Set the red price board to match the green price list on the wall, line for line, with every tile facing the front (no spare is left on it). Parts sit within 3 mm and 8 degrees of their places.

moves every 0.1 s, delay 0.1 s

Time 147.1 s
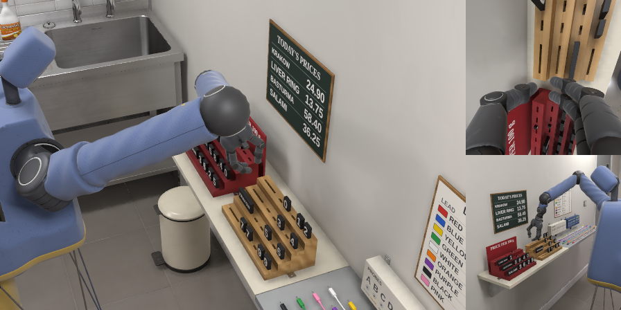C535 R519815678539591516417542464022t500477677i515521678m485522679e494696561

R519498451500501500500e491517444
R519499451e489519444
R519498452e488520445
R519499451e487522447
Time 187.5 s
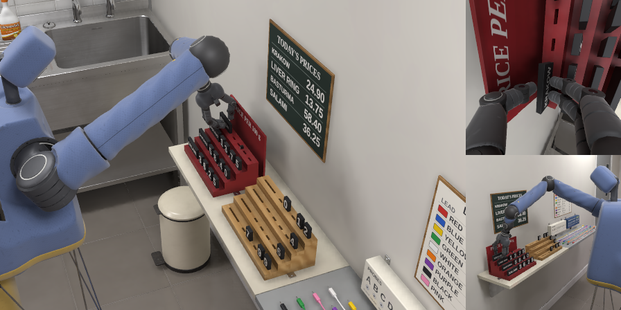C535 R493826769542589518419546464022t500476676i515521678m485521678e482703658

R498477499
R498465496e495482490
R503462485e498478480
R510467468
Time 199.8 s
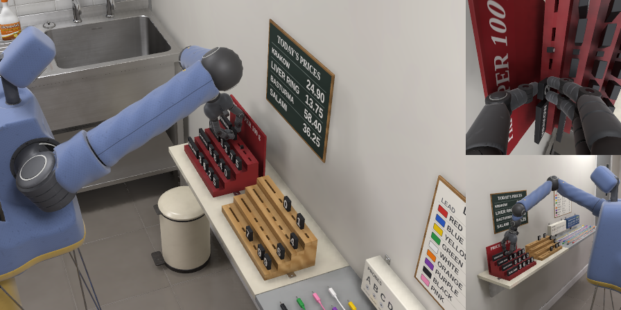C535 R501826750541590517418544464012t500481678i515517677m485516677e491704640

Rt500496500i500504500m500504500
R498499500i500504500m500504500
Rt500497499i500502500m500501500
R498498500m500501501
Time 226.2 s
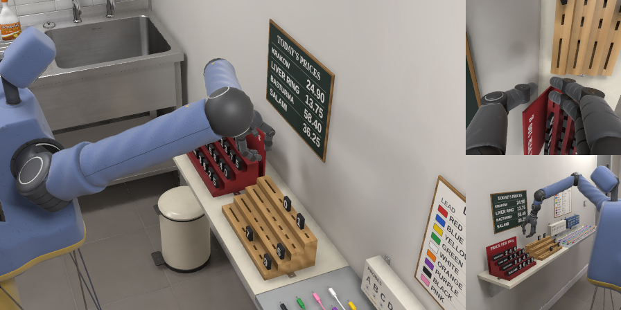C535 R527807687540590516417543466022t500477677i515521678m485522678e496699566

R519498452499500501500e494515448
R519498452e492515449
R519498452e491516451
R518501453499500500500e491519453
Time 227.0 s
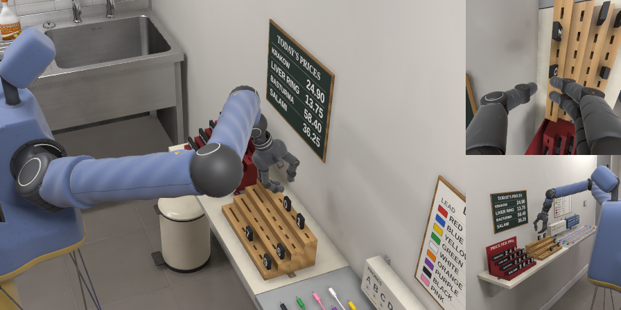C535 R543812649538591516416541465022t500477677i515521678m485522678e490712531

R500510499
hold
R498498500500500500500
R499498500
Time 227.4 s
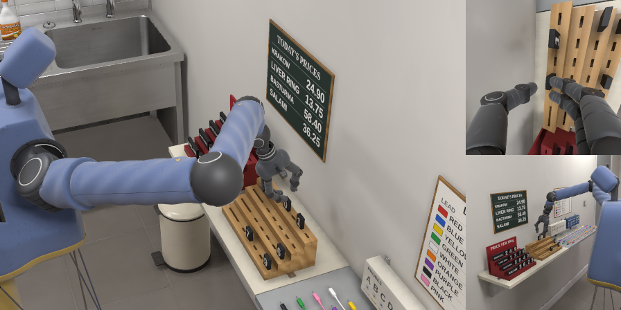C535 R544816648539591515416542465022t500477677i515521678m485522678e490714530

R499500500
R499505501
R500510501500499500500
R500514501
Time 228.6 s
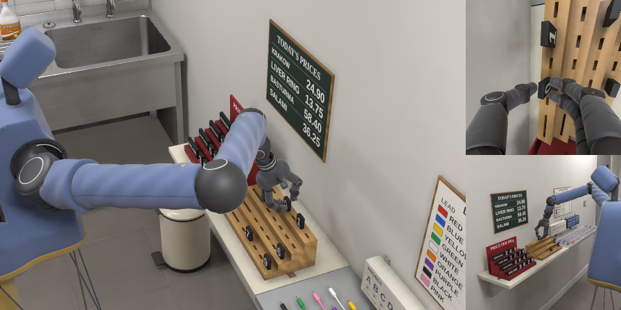C535 R545825648538591516416541464022t500477677i515521678m485522678e493719531

hold
Rt500506500i500496501m500495500
hold
Rt500506500i500495500m500495500
Rt500506500i500494500m500495500
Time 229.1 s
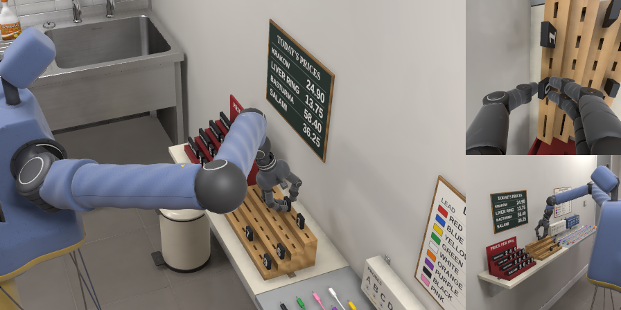C535 R545825647538591516416541464014t500482677i515518679m485518678e493719531

Rt500503499i500497499m500498499
Rt500508496i500493497m500494497
Rt500513493i500489495m500490495
Rt500514493i500488495m500489495
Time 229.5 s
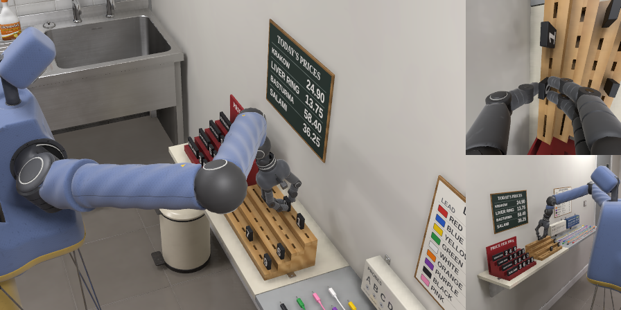C535 R545826647538591516416541464010t500484676i515517678m485517678e493719531

R499495501t500513494i500488495m500489496
R499489501500500499500e497494498
R498482501i500487495e496493497
R498474501t500512495e495492496
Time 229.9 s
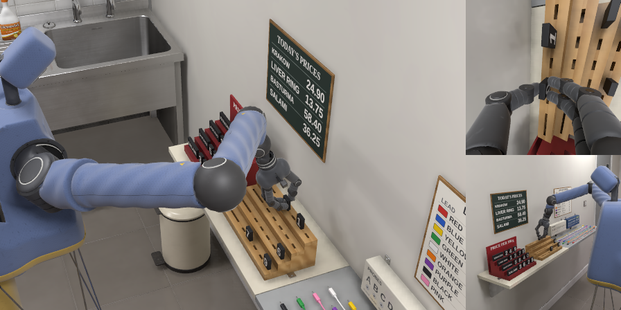C535 R544822647538591516416541464008t500486675i515516678m485516677e492716531

R496467504e494489498
R492459511e494482505
R486461523e499479518
R481472537499500501500e505478532
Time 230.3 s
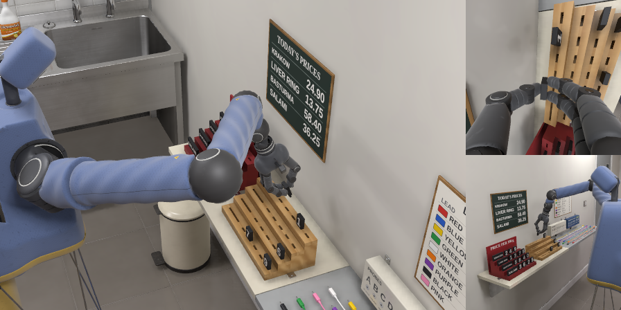C535 R542807652539591516417542464007t500486675i515516678m485516677e490709533

R478486546499500502500e510480543
R478494550499500502500e511484548
R477497549499500503500e511488549
R477499548499500503500e510491549
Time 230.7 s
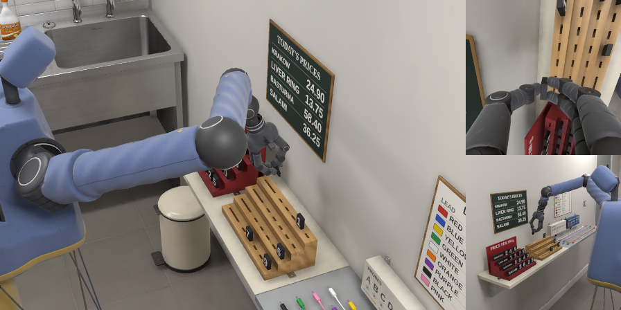C535 R533804672536592514415538464007t500486675i515516678m485516677e494700554

R477498549499500502500e508491549
R477499549499500502500e507493550
R476498550499499503500e505494550
R477498549e504496548
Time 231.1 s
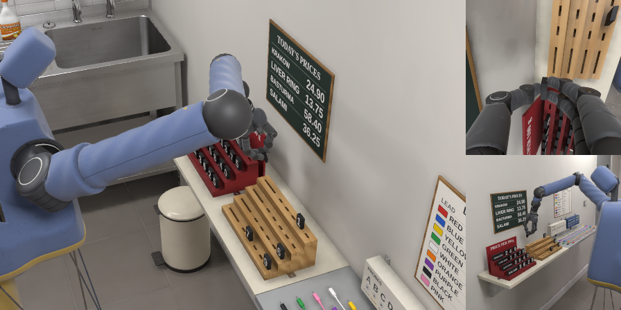C535 R523804692532594513414535463007t500486675i515516678m485516677e496696576

R477502549500500502500e503499549
R478507548500500502500e503502550
R481515541e504508544
R486525529500500501500e507515533
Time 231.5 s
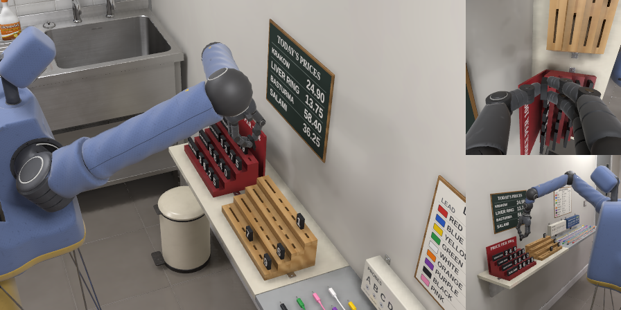C535 R515808712530595512413532463007t500486675i515516678m485516677e497695597

R491528516e508518520
R497521506e507515509
R498512501
R498504500
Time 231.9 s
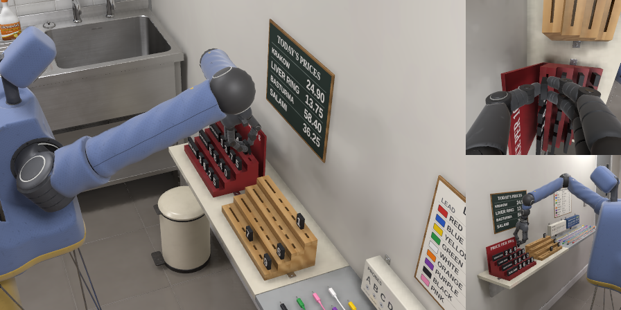C535 R513818716529595512413531463007t500486675i515516678m485516677e499700604

hold
R499499500
hold
Rt500510496m500489496
hold
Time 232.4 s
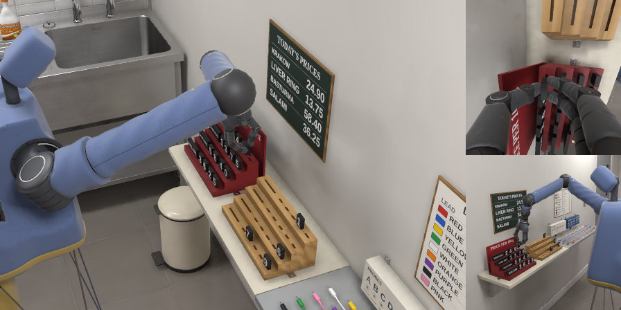C535 R513818716529595512413532463007t500486675i515516678m485516677e499701603

R500502500500501500500
R501505500500501501500
R501507500500501501500
R500506500
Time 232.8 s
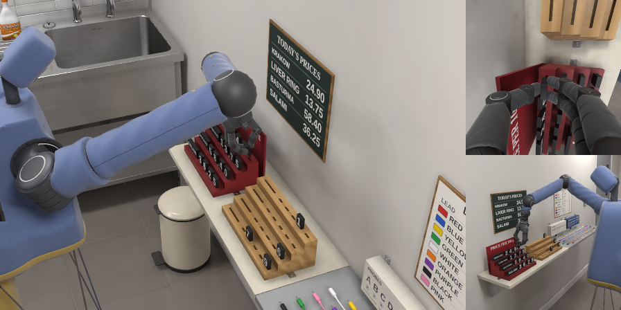C535 R514820716528595512412531464007t500486675i515516678m485516677e500702603

R499505500
R498504500
R498504500
R498504501
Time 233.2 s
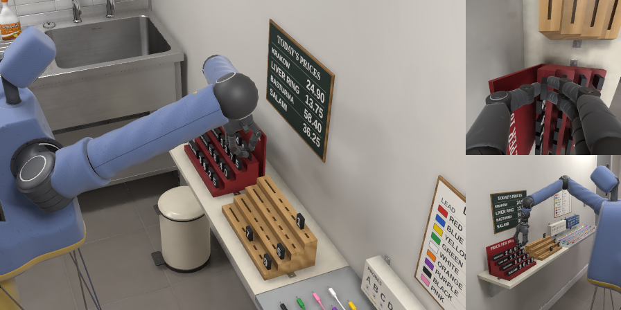C535 R514823715528595512412531464007t500486675i515516678m485516677e501704604

R499502501
hold
hold
hold
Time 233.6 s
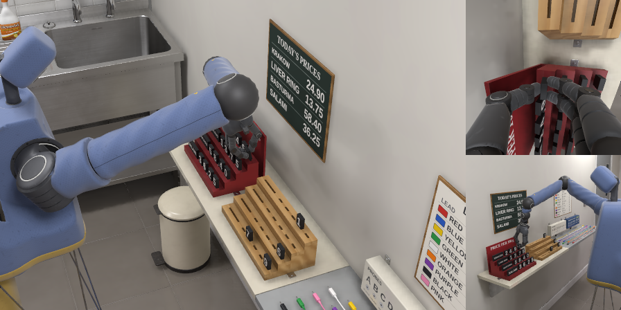C535 R514824716528595512412531464007t500486675i515515678m485516677e501704604

R501498501500500498500t500508497i500490496m500490496
R503499502501500496500t500507498i500491497m500491497
R504500503502500495500t500506498i500492497m500492497
R504501503502500495500i500493498m500493498
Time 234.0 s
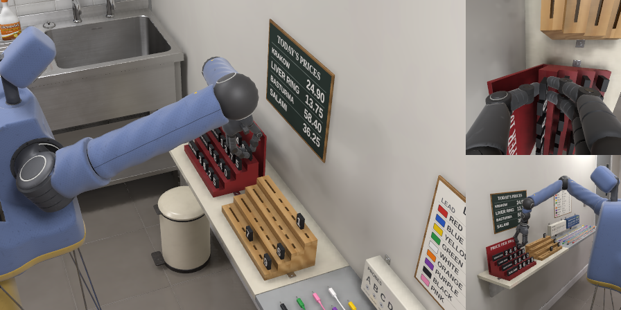C535 R515824716532594513413535464008t500484676i515515677m485515677e501704604

R502502502502500494500t500507497i500494498m500494498
R501503501502500494500
R499504501502500494500m500495499
R498504500502500494500t500508497i500495499e500500502
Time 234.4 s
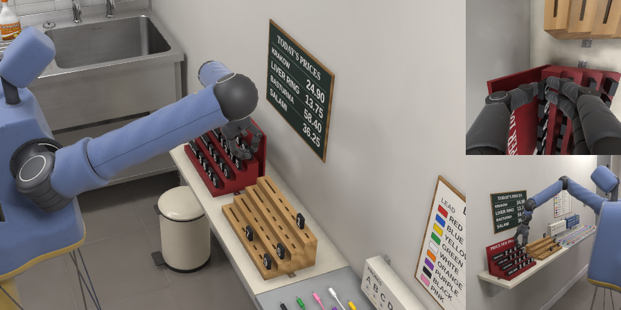C535 R515825716539591516416542465009t500483677i515515677m485515677e501705605

R498503500502500496500
hold
Ri500496499m500496499
hold
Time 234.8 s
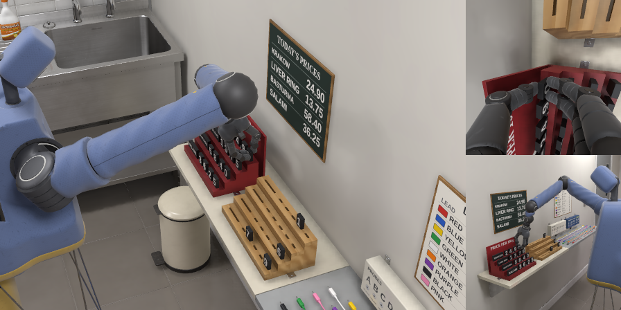C535 R515826716542589517417545466010t500483677i515515677m485515677e501704605

Rt500506497i500497499m500497499
Rt500502499i500499500m500499500
Rt500499500i500501500m500501500
Rt500498500i500502500m500502500
Rt500497500i500503500m500504500
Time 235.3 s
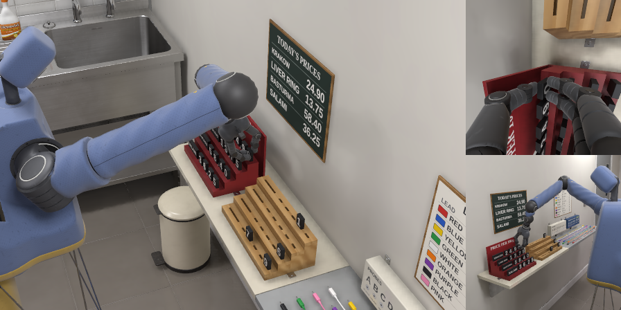C535 R515826716542589517418545466013t500480678i515517677m485517677e501704605

Rt500496499i500504500m500504500
Ri500504500m500504500
Rt500497500m500501501
R499497500t500499500i500501501
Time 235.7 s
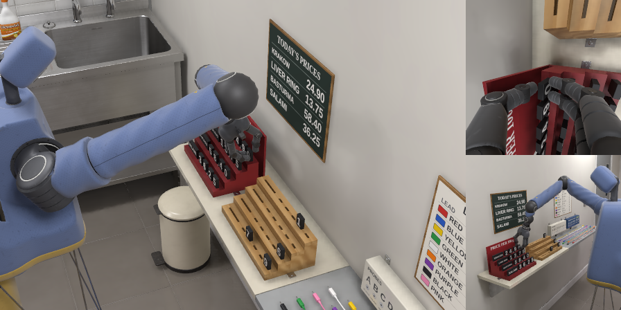C535 R516826716542589517418546466021t500477677i515520677m485521677e501704605

R499492500
R498485500
R496472500499500501500m500501500
R494462500499500502500i500501500
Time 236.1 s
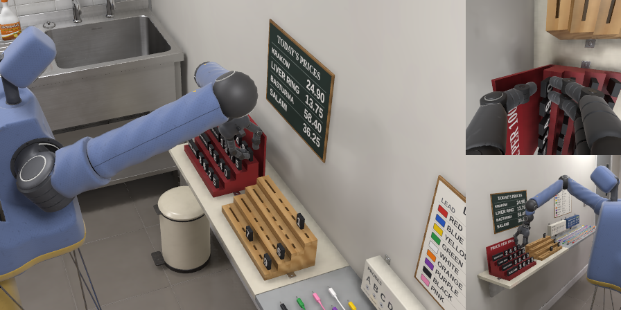C535 R515820716542589517417545466021t500476677i515521678m485520678e499701604

R486455499499500503500e488477492
R475456498498500504500e486474494
R462462497497500505500e484473498
R453472497497500506500e478467503
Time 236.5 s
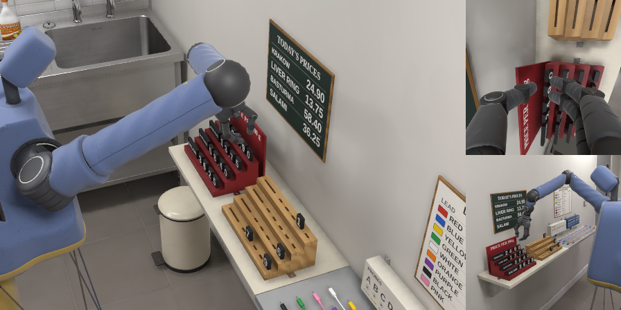C535 R506803715537592515415540465022t500476677i515522678m485521678e493690601

R449480496497500506500e478469505
R447484495497499507500e484478504
R447486495497499507500
R447486495497500507500
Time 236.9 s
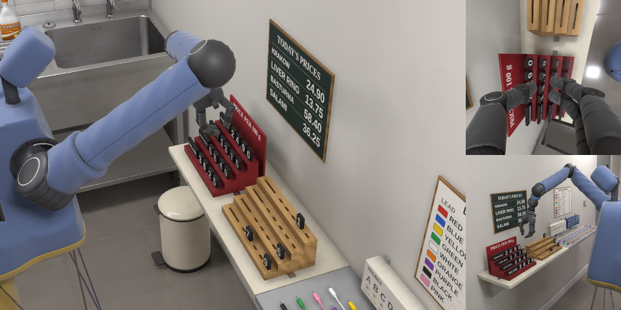C535 R484796713529595512413532463023t500476677i515522678m485521678e485679602

R446487495497500506500
R446487496497499506500e490489506
R447487496497499505500e488488507
R450487496498500504500e489489507
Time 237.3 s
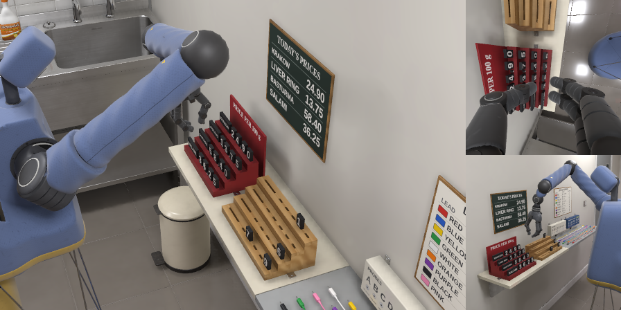C535 R463791710522597509411524462023t500476677i515522678m485521678e480673605

R460490497
R473493498
R485497499
hold
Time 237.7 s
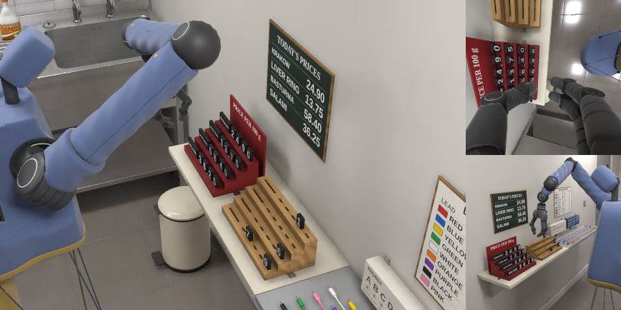C535 R451788709521597508410523462023t500476677i515522678m485521678e477670607

hold
hold
hold
hold
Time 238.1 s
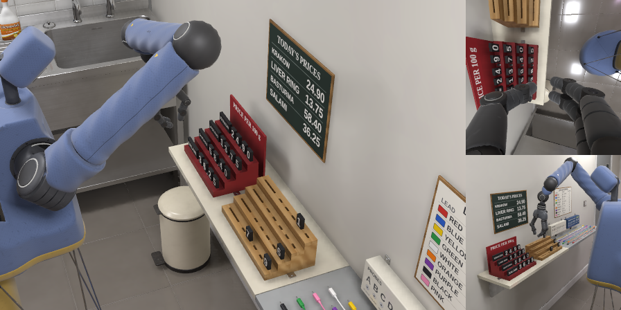C535 R451788709520598508410522462023t500476677i515522678m485521678e477670607

hold
hold
hold
hold
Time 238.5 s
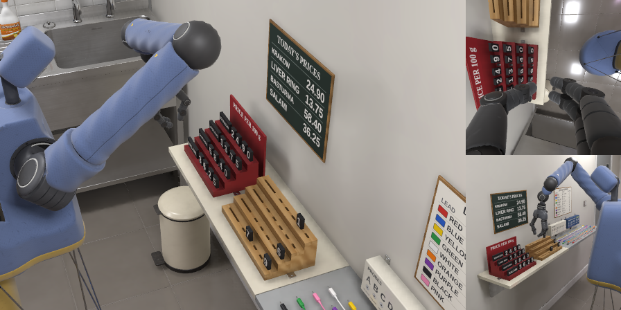C535 R451788709520598508410522462023t500476677i515522678m485521678e477670607

hold
hold
hold
hold
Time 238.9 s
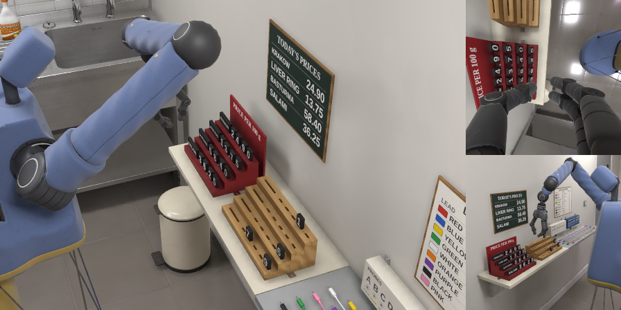C535 R451788709520598508410522462023t500476677i515522678m485521678e477670607

done
